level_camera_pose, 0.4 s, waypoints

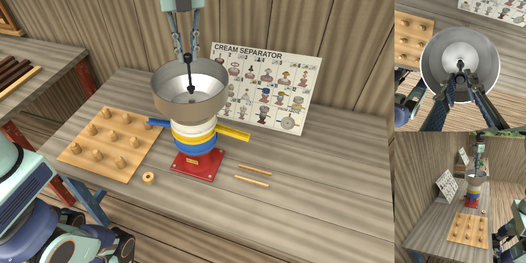R -50 370 614, -1 100 0, 99 1 13, 21. Base. Camera 815, -5 73 68, 100 7 0
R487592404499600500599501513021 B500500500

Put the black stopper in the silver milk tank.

R487597404500600500599500513011
